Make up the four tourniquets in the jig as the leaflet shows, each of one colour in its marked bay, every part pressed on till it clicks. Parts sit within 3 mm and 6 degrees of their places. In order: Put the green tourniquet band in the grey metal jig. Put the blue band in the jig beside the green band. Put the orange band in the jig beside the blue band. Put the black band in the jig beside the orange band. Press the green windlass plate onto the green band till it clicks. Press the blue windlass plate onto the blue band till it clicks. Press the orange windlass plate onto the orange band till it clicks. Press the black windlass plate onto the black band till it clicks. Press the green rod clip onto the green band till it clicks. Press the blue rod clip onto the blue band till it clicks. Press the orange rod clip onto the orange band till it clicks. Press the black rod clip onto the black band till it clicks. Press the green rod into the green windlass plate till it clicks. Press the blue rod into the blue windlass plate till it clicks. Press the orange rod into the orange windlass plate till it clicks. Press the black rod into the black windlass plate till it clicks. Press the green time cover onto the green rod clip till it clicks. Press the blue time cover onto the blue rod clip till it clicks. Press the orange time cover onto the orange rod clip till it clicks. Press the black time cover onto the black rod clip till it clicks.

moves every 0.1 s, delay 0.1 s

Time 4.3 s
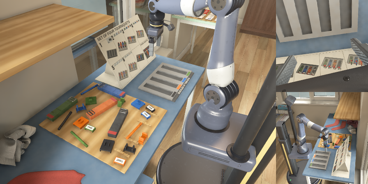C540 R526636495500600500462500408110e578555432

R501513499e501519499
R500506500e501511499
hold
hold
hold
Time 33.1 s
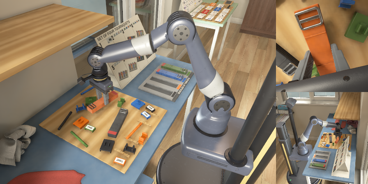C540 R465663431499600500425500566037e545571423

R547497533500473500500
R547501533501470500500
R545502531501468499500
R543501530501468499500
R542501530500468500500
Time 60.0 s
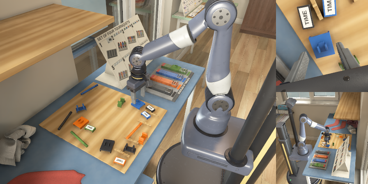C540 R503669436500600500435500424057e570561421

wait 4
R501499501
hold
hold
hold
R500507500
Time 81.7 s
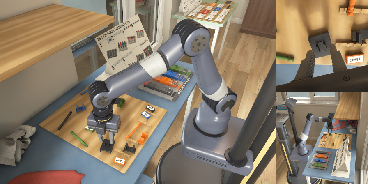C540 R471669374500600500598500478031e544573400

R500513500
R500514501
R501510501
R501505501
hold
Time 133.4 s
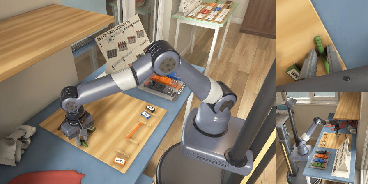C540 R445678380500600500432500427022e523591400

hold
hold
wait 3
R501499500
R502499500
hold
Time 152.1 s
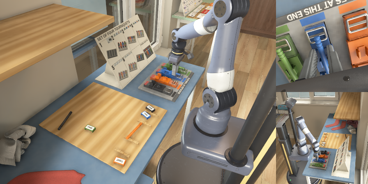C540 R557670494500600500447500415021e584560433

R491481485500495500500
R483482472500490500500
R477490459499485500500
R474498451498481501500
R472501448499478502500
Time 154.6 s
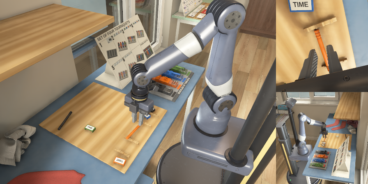C540 R502669397495600493583500444021e572560413

R500513502500499500500
R500516501
R500514500
R500511500
R501508500
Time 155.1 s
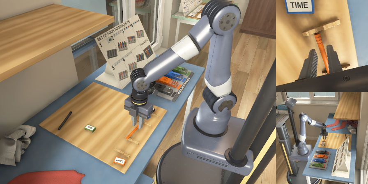C540 R501675398496600493583500444021e567562413

hold
hold
R500500501500500500479
hold
hold
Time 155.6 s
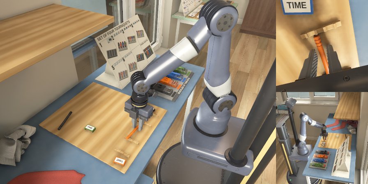C540 R501677398495600493583500444012e566562413

hold
hold
hold
R501491501
R502482503500501500500
R506474511500504500500
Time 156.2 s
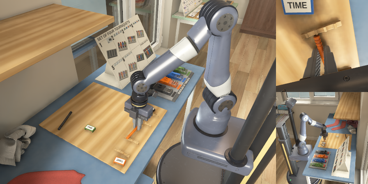C540 R501676398495600493583500444010e567561413

R512472521500508499500
R520480535500515498500
R525490546500521498500
R528495552501526498500
R529496552501529497500
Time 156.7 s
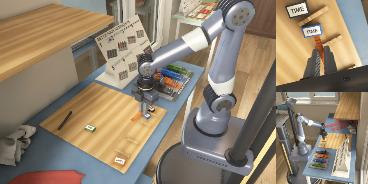C540 R511664415496600494565498424010e585558417

R529497551501531497500
R528498550501531497500
R527498550502531497500
R527497550502532497500
R528497551502532498500
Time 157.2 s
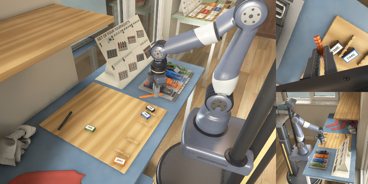C540 R527663442498600496513497401010e594558415

R528497551502531498500
R527497552501529498500
R525497551501526498500
R523499545502521498500
R519501536502515499500
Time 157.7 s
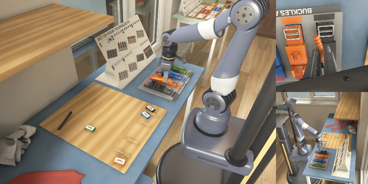C540 R541661467499600498464498407010e591558416

R513505525501509499500
R506508514501505500500
R502506506
R501502502
hold
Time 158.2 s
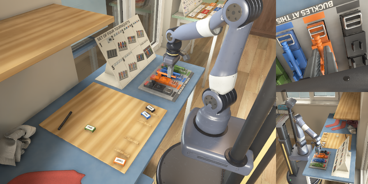C540 R547664478500600500449500414010e588558420

hold
R500504501500501499500
R499509502499502499500
R499512501
R500513500
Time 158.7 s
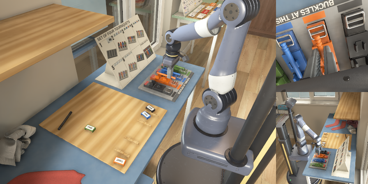C540 R547666479501600499447500415010e587559422

R500511500
R500509500
R500507500
R500505500
R500501500
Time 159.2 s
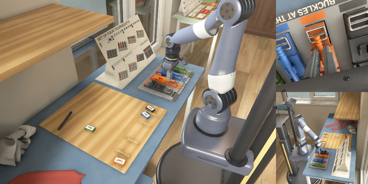C540 R547670479500600499447500415010e585559425

R500496500
R500495500
hold
hold
hold
R501502500
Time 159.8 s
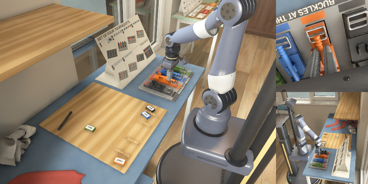C540 R547669478501600499447500415010e585559425

R501504500
hold
R500500500500500500515
R500500500500500500511
hold
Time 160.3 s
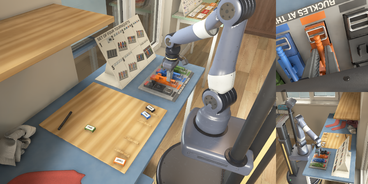C540 R547670478501600499447499415018e585559425

hold
R500498500
R500490499
R497482498500499500500
R485479492500496500500
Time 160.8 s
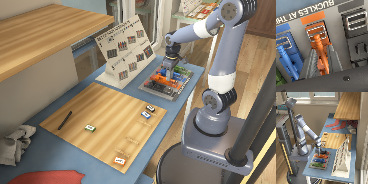C540 R546666478501600499448500415021e586559423

R471480485500492500500
R458488479499486500500
R449497474499482501500
R446502472499479501500
R446503472499477501500
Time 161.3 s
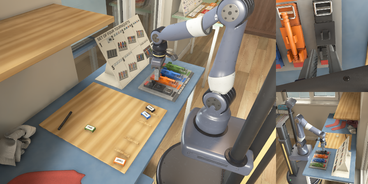C540 R526661468501600499469499405021e584559423

R446503472498476501500
R447502472498475502500
R446503472498473502500
R445503472499472502500
R445503471499472502500
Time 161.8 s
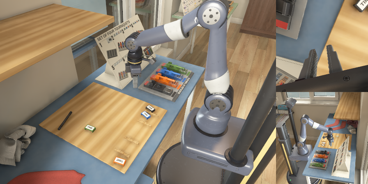C540 R493662452500600497521497402021e563563427

R446502471498472502500
R446502472498472502500
R447503473499472503500
R446503473499473503500
R446502473499474502500
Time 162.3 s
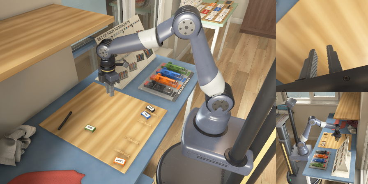C540 R466663438500600495564496423021e546571426

R447502472499475502500
R447502471499476503500
R448502472499478503500
R449502473499480503500
R455503476499484502500
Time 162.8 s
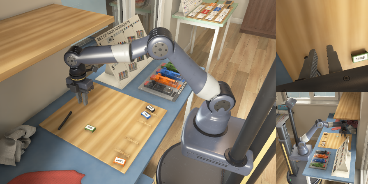C540 R434665422499600493593499462021e518594421

R463505480499488502500
R475508487499492502500
R487509494500497501500
R495505498
hold
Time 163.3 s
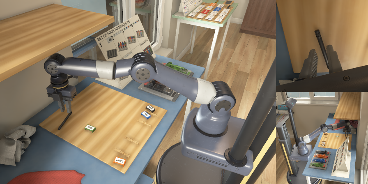C540 R421669415498600492597500474021e507613418

hold
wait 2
R502499501
hold
hold
R501499501500499500500
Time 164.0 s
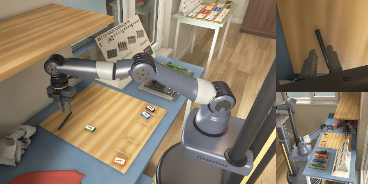C540 R421669415498600492597500474021e507613418

hold
hold
R501506501
R501513501
R501515501
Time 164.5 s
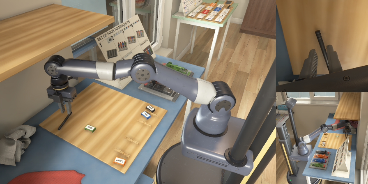C540 R421671416498600492597500475021e507613418

R502514500
R502511500
R501507500
hold
hold
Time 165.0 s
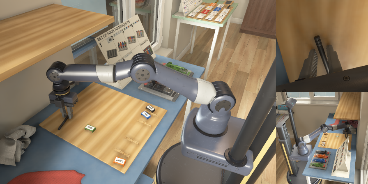C540 R422677416498600492597500475021e507613418

R501499500500500501479
hold
hold
R501499501
hold
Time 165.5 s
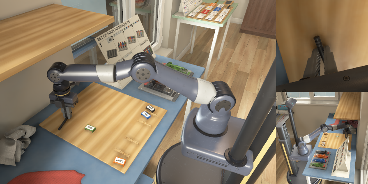C540 R421677416498600492597500475010e507612418

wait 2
R503491501
R507483503500502500500
R520480509500506500500
R534485514500511499500
R546488519500517499500
